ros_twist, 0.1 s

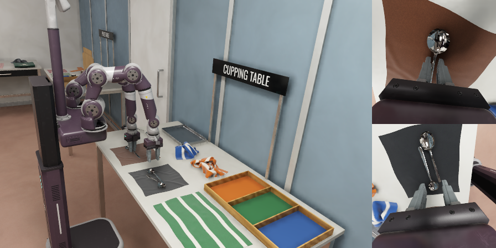R 342 -301 129, 1 0 -100, -100 1 -1, 40. L 364 56 21, 0 0 -100, 99 12 0, 18. Base. Camera -288 -1559 885, 52 78 -36, 84 -53 6

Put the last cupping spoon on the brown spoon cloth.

right_twist: {linear: {x: 0.000, y: 0.000, z: 0.000}, angular: {x: 0.00, y: 0.00, z: 0.00}}
right_gripper: {position: 0.040}
left_twist: {linear: {x: 0.026, y: 0.034, z: 0.132}, angular: {x: 0.00, y: 0.00, z: 0.00}}
left_gripper: {position: 0.028}
cmd_vel: {linear: {x: 0.000, y: 0.000}, angular: {z: 0.00}}
